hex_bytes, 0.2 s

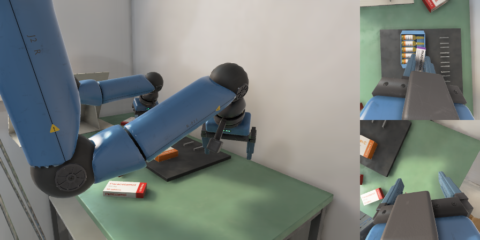R 127 260 636, 15 84 52, 96 0 -27, 94. L -162 328 1102, -29 83 47, 89 5 46, 24. Base. Camera 405, 1 28 96, 100 -2 0

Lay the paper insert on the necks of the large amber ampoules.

8008008008008008000009227F38EC8878B368AC5C800800800
